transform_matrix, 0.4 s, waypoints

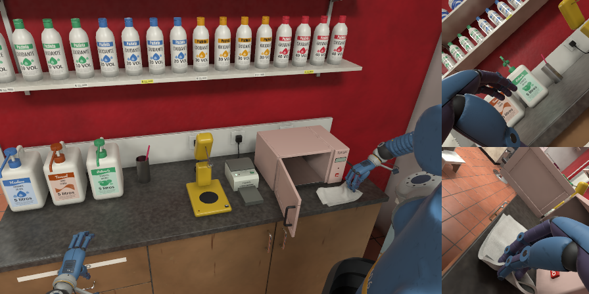R 199 -836 895, 15 15 -98, 68 70 21, 0, tips 15 30 144, 24 44 144, 6 45 142, -10 42 137. L 938 119 926, 42 -64 -65, -35 54 -76, 116, tips 15 27 139, 23 -111 142, 6 -111 142, -10 -112 137. Camera 176 569 1821, 42 -76 -50, -87 -49 3
right matrix: -0.719 0.679 0.146 0.199 0.695 0.703 0.149 -0.836 -0.002 0.208 -0.978 0.895; gripper: 0.000; thumb: 0.015 0.030 0.144; index: 0.024 0.044 0.144; middle: 0.006 0.045 0.142; ring: -0.010 0.042 0.137
left matrix: -0.839 -0.351 0.416 0.938 -0.544 0.543 -0.640 0.119 -0.001 -0.763 -0.646 0.926; gripper: 0.116; thumb: 0.015 0.027 0.139; index: 0.023 -0.111 0.142; middle: 0.006 -0.111 0.142; ring: -0.010 -0.112 0.137

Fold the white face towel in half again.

right matrix: -0.719 0.679 0.147 0.197 0.695 0.703 0.151 -0.838 -0.001 0.211 -0.978 0.894; gripper: 0.009; thumb: 0.015 0.023 0.145; index: 0.024 0.056 0.143; middle: 0.006 0.059 0.142; ring: -0.011 0.060 0.139
